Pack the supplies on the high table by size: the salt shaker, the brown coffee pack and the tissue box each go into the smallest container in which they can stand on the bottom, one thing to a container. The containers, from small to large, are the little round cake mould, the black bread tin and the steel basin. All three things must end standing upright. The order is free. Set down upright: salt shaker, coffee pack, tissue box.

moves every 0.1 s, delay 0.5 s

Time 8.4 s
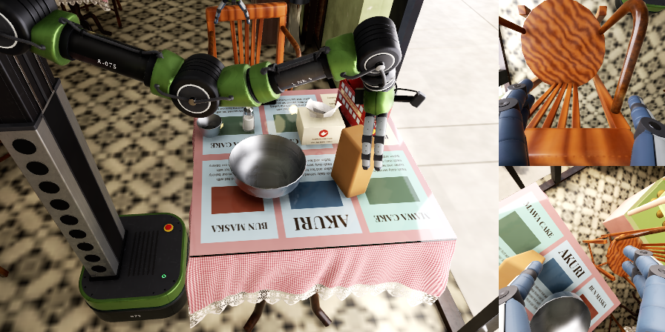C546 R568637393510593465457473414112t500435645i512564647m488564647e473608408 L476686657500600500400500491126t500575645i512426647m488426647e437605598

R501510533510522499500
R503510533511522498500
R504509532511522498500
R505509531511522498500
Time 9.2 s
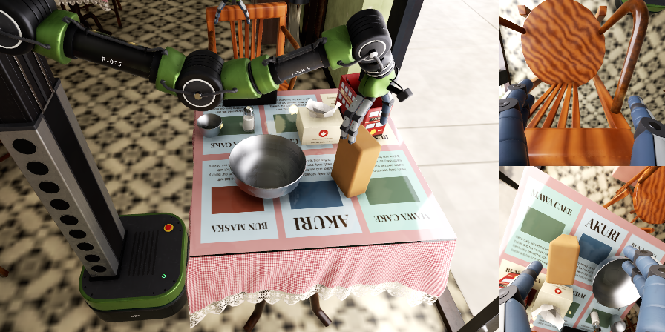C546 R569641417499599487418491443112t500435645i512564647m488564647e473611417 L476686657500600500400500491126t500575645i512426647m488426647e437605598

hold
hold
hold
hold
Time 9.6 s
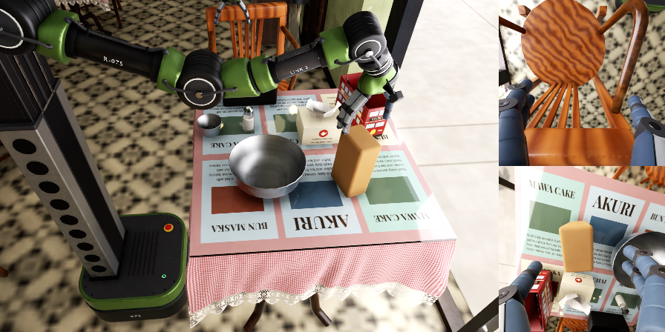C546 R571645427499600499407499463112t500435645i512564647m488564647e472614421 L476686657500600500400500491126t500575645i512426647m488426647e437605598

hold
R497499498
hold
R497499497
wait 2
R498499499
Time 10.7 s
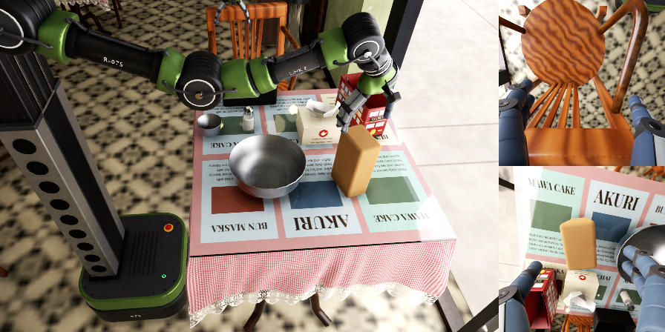C546 R571645427499600500407499464112t500435645i512564647m488564647e472614421 L476686657500600500400500491126t500575645i512426647m488426647e437605598

R500527499
R500534499
R501539498
R501538498
R500535498
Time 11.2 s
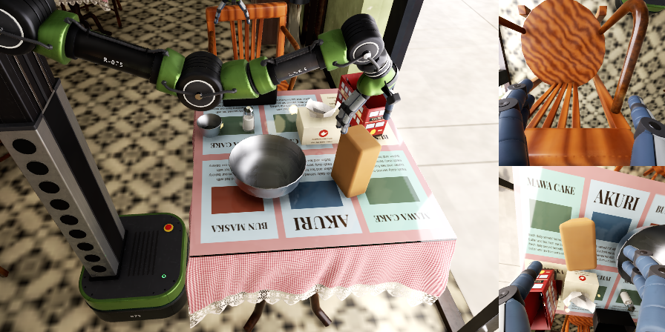C546 R571647427499600500407499464112t500435645i512564647m488564647e471615421 L476686657500600500400500491126t500575645i512426647m488426647e437605598

R499529499
R498522499
R497515500
hold
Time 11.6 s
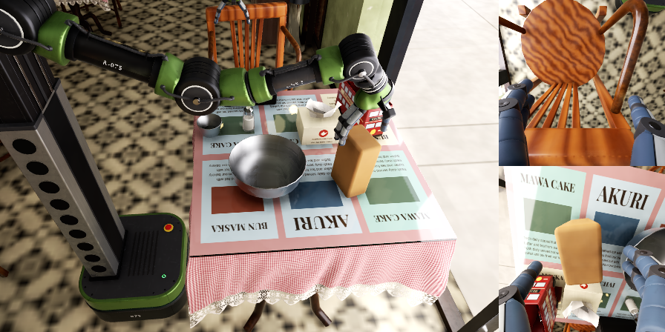C546 R572659427500600500406500465112t500435645i512564647m488564647e470618421 L476686657500600500400500491126t500575645i512426647m488426647e437605598

hold
R498500499
hold
hold
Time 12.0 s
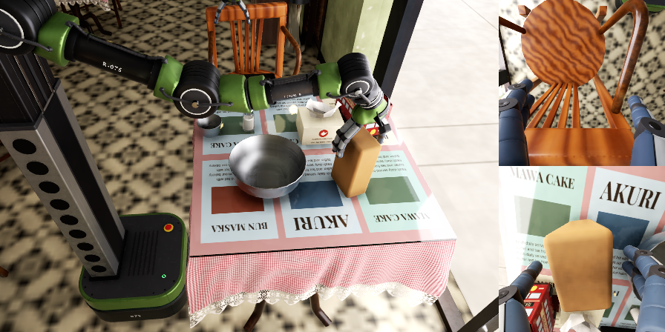C546 R572667427500600500406500465112t500435645i512564647m488564647e469620421 L476686657500600500400500491126t500575645i512426647m488426647e437605598

Rt500505500i500495500m500495500
hold
Rt500505500i500495500m500495500
Rt500505500i500495500m500495500
Rt500505500i500495500m500495500
Rt500505500i500495500m500495500
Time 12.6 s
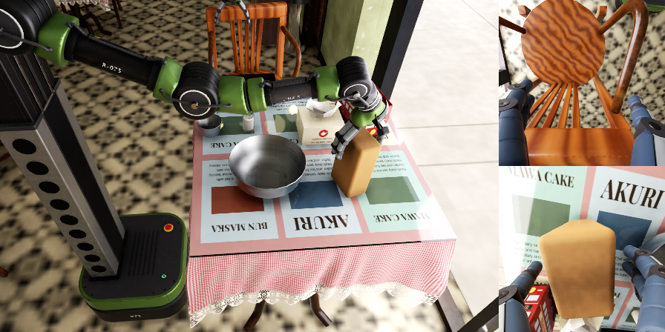C546 R572668427500600500406500465112t500435645i512564647m488564647e469621421 L476686657500600500400500491126t500575645i512426647m488426647e437605598

Rt500505500i500495500m500495500
Rt500505500i500495500m500495500
Rt500505500i500495500m500495500
Rt500505500i500495500m500495500
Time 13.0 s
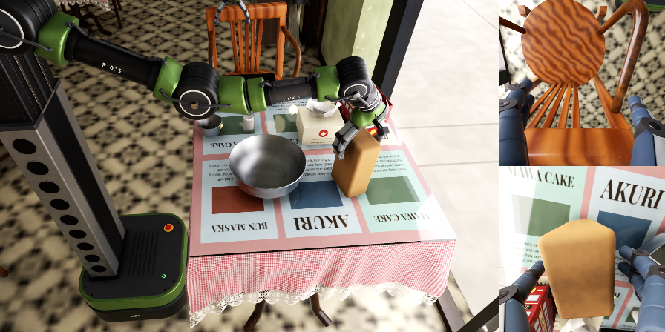C546 R572668427500600500406500465099t500442646i512558647m488558647e469621421 L476686657500600500400500491126t500575645i512426647m488426647e437605598

Rt500505500i500495500m500495500
Rt500505500i500495500m500495500
Rt500505500i500495500m500495500
Rt500505500i500495500m500495500
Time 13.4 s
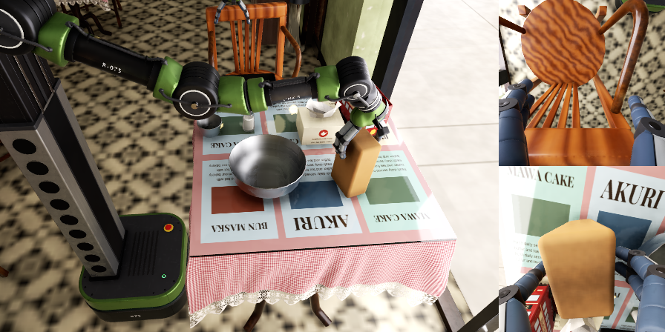C546 R572668427500600500406500465085t500449645i512551646m488551646e469621421 L476686657500600500400500491126t500575645i512426647m488426647e437605598

Rt500505500i500495500m500495500
Rt500505500i500495500m500495500
Rt500505500i500495500m500495500
Rt500505500i500495500m500495500
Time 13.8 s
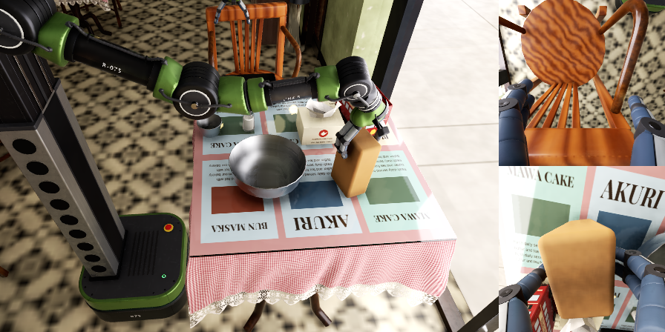C546 R572668427500600500406500465075t500454645i512546646m488546646e469621421 L476686657500600500400500491126t500575645i512426647m488426647e437605598

Rt500499500i500495500m500499500
Rt500509499i500493500m500493500
Rt500520496i500486498m500485498
Rt500530492i500479496m500478496
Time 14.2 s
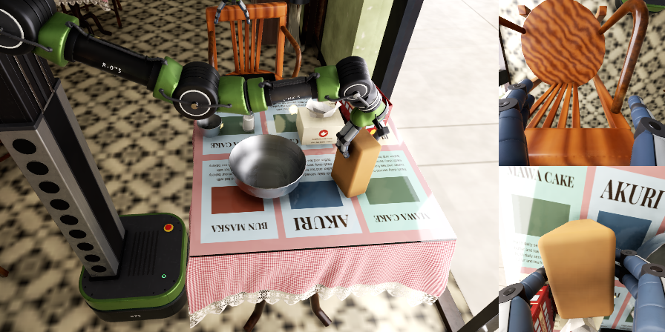C546 R572668427500600500406500465064t500459646i512540646m488541646e469621421 L476686657500600500400500491126t500575645i512426647m488426647e437605598

Rt500528492
Rt500528492i500477495m500477495
Rm500476495
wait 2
R498494498
R499488498
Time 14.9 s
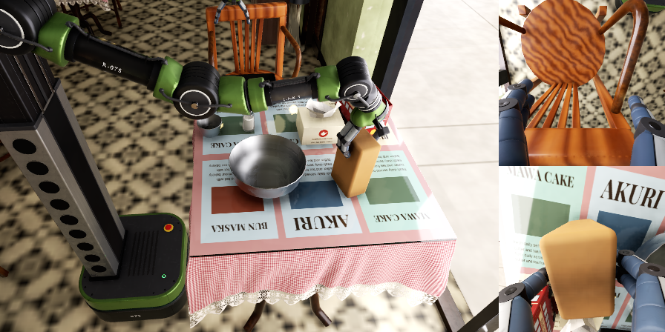C546 R572668427500600500406500465058t500463645i512538646m488538646e469621421 L476686657500600500400500491126t500575645i512426647m488426647e437605598

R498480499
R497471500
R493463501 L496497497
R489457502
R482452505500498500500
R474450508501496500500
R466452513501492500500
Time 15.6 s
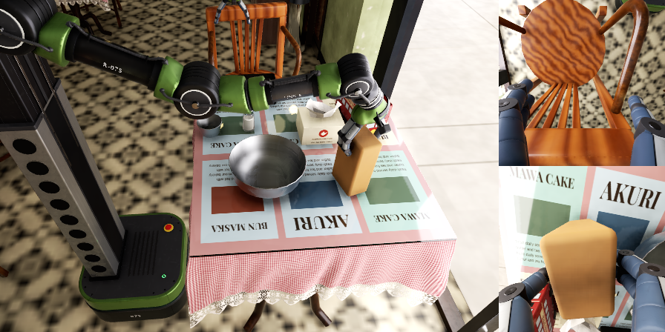C546 R573665427500600500406500465058t500463645i512538647m488538647e469620421 L477686657500600500400500491126t500575645i512426647m488426647e437605598

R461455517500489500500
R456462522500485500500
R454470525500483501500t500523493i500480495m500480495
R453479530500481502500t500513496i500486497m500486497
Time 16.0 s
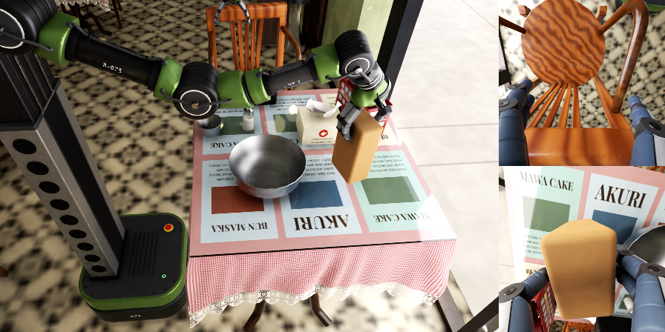C546 R568650429500600500407500464058t500463645i512538647m488538647e468622422 L477686657500600500400500491126t500575645i512426647m488426647e436605598

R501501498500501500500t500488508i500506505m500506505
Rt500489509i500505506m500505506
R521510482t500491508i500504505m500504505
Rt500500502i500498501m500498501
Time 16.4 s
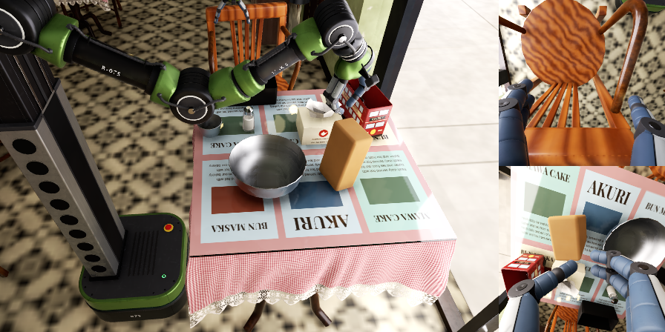C546 R555636436502600500413502451009t500490638i512516642m488515642e465627424 L476686657500600500400500491126t500575645i512426647m488426647e437605598

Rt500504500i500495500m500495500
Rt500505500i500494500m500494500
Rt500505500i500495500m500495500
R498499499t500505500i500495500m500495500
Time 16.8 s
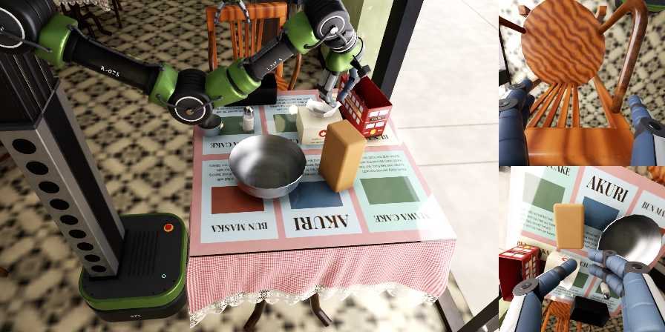C546 R554636436502600500413502450017t500484644i512517646m488517646e465628424 L476686657500600500400500491126t500575645i512426647m488426647e437605598

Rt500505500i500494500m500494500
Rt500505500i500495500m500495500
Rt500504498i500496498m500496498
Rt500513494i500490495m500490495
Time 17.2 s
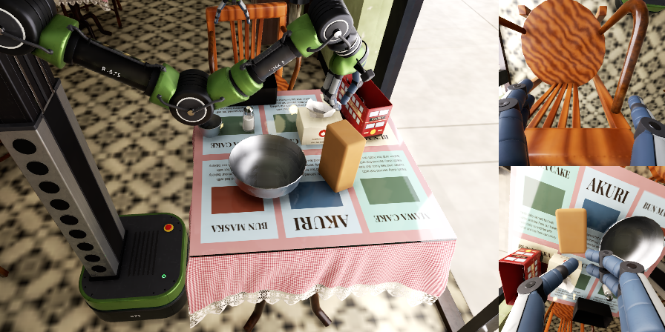C546 R555637436502600500413502451006t500488645i512511647m488511647e465627424 L476686657500600500400500491126t500575645i512426647m488426647e437605598

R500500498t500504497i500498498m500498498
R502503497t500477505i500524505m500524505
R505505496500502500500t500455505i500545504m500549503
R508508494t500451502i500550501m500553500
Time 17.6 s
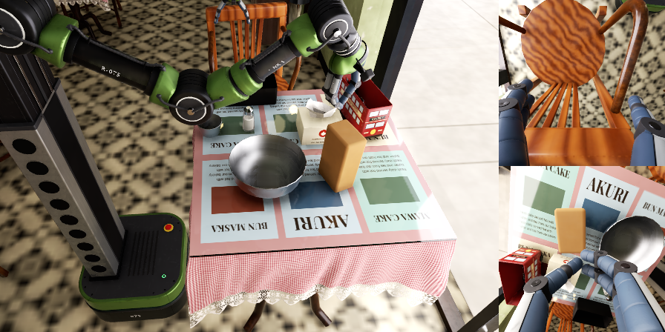C546 R555637435502600500413502451000t500494645i512506647m488505647e465627424 L476686657500600500400500491126t500575645i512426647m488426647e437605598

R511511493500504501500t500462497i500537497
R512515493500504501500
R512518493500504501500
R510520493500503500500
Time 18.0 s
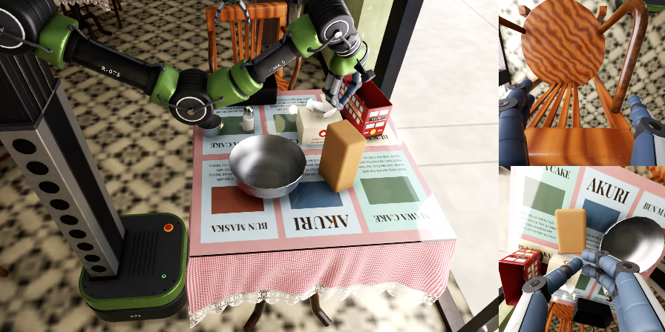C546 R556638435502600500412501452030t500476648i512524650m488524650e465627424 L476686657500600500400500491126t500575645i512426647m488426647e437605598

R509522494500503500500
R506524495
R504527496
R501529498
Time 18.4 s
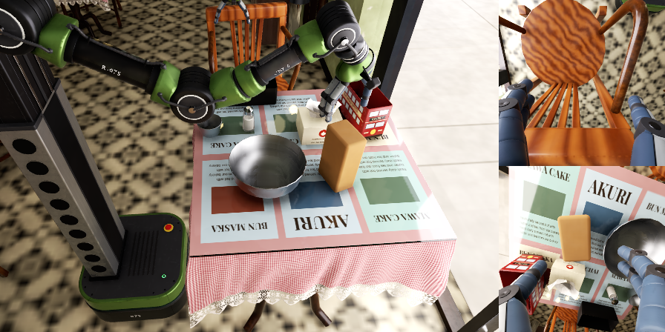C546 R560641433500600500411500455102t500440646i512559647m488559647e466625423 L477686657500600500400500491126t500575645i512426647m488426647e437605598

R500531498
R500531499
R499530499
R499529499
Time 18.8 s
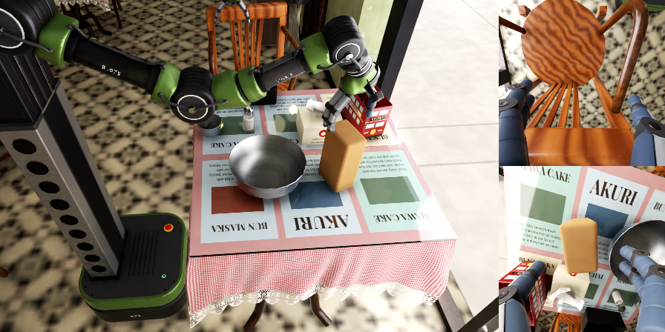C546 R563649432500600500409500458105t500439646i512560647m488561647e467625423 L476686657500600500400500491126t500575645i512426647m488426647e437605598

R498527499
R498524499
R498518499
R498513499
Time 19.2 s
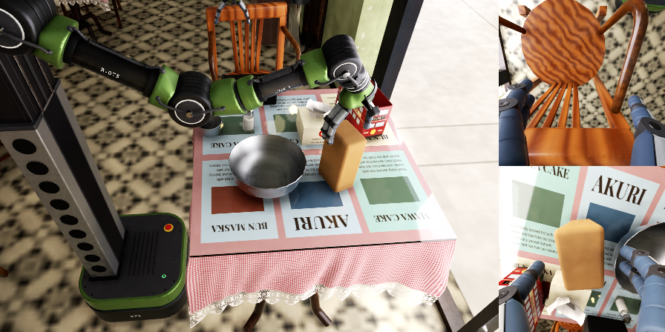C546 R564660432500600500409500458105t500439646i512560647m488561646e464629423 L476686657500600500400500491126t500575645i512426647m488426647e437605598

R498508499
hold
hold
hold
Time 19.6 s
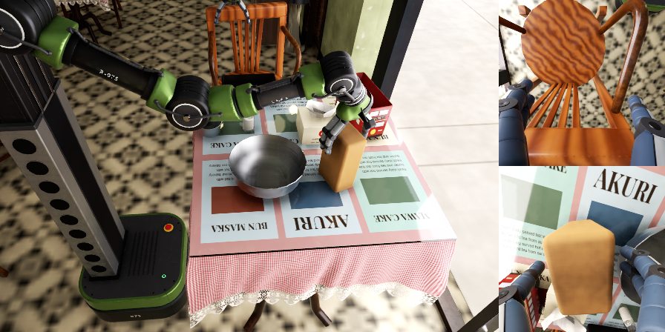C546 R564669432500600500409500458105t500439646i512560647m488561646e463631423 L476686657500600500400500491126t500575645i512426647m488426647e437605598

Rt500501500m500499500
Rt500505500i500496500m500495500
hold
Rt500505500i500496500m500495500
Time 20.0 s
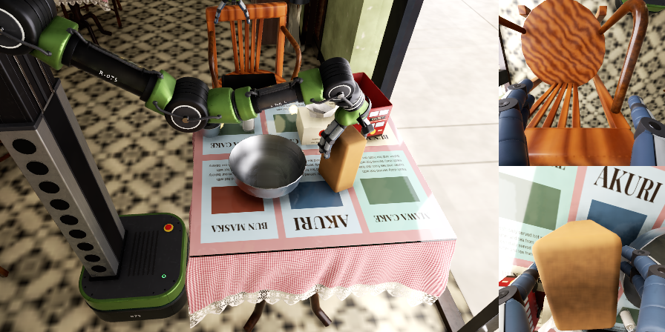C546 R564671432500600500409500458105t500439646i512560647m488561646e462632423 L476686657500600500400500491126t500575645i512426647m488426647e437605598

Rt500505500i500496500m500495500
Rt500505500i500496500m500495500
Rt500505500i500496500m500494500
Rt500505500i500495500m500494500
Rt500505500i500495500m500494500
Rt500505500i500495500m500494500
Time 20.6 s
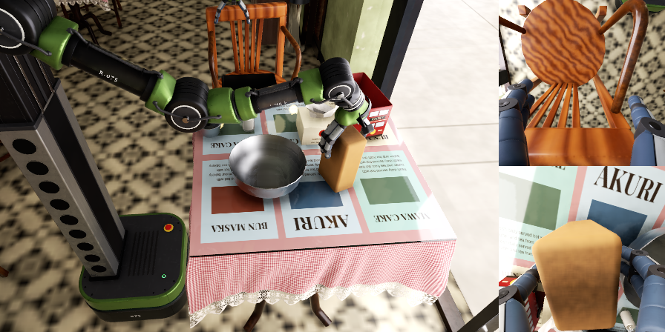C546 R564671432500600500409500458095t500444645i512556647m488555646e462632423 L476686657500600500400500491126t500575645i512426647m488426647e437605598

Rt500505500i500495500m500495500
Rt500505500i500495500m500495500
Rt500505500i500495500m500495500
Rt500505500i500495500m500495500
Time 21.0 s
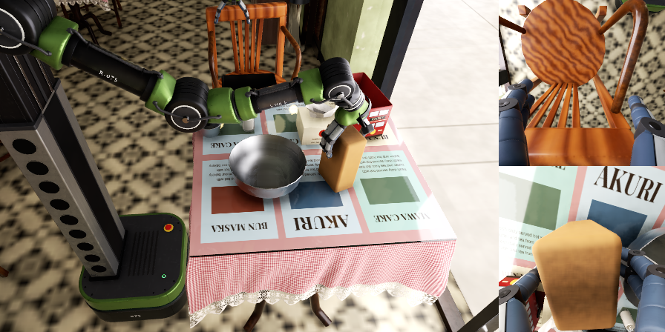C546 R564671432500600500409500458085t500449645i512552647m488550646e462632423 L476686657500600500400500491126t500575645i512426647m488426647e437605598

Rt500505500i500495500m500495500
Rt500505500i500495500m500495500
Rt500501500i500495500m500500501
Rt500499500i500495500
